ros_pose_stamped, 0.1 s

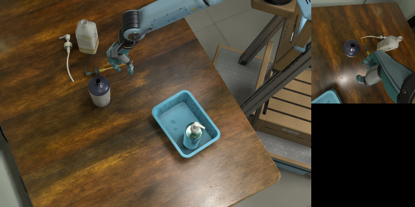R 659 429 174, -39 20 -90, 90 -12 -41, 22, tips 15 21 124, 16 73 125, 6 44 74, -10 40 66, -22 39 59. Camera 350 1121 1591, 10 -39 -91, -95 -32 3
pose: {position: {x: 0.6590, y: 0.4292, z: 0.1744}, orientation: {x: -0.743, y: -0.631, z: 0.084, w: 0.208}}
gripper: {position: 0.0219}
thumb: {thumb_x: 0.0151, thumb_y: 0.0213, thumb_z: 0.1242}
index: {index_x: 0.0156, index_y: 0.0727, index_z: 0.1249}
middle: {middle_x: 0.0060, middle_y: 0.0438, middle_z: 0.0742}
ring: {ring_x: -0.0097, ring_y: 0.0401, ring_z: 0.0660}
little: {little_x: -0.0216, little_y: 0.0389, little_z: 0.0595}

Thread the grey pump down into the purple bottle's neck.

pose: {position: {x: 0.7050, y: 0.4194, z: 0.1516}, orientation: {x: -0.805, y: -0.563, z: 0.100, w: 0.162}}
gripper: {position: 0.0220}
thumb: {thumb_x: 0.0150, thumb_y: 0.0212, thumb_z: 0.1243}
index: {index_x: 0.0153, index_y: 0.0733, index_z: 0.1253}
middle: {middle_x: 0.0059, middle_y: 0.0439, middle_z: 0.0738}
ring: {ring_x: -0.0097, ring_y: 0.0399, ring_z: 0.0669}
little: {little_x: -0.0212, little_y: 0.0388, little_z: 0.0599}
